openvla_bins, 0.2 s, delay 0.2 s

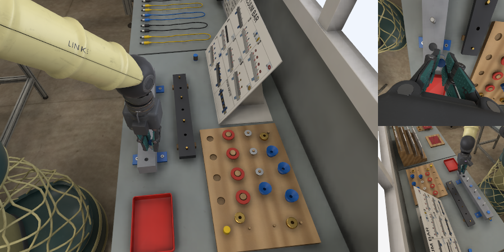R -105 40 675, 3 60 80, 99 5 -8, 15. Camera 668, -3 -60 -80

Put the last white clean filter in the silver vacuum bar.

125 129 133 128 128 128 0
